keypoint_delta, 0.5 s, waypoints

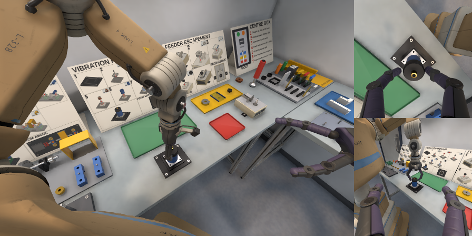R 260 287 186, -93 26 25, 27 5 96, 126, tips 0 -74 146, 0 74 147. L -19 465 275, 0 100 0, -18 0 -98, 51, tips 0 34 146, 0 -33 146. Base. Camera 548, 0 74 68, 100 0 0

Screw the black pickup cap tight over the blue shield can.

R500500500 L500500500510499489488499510t500505500i500495500 B500500499
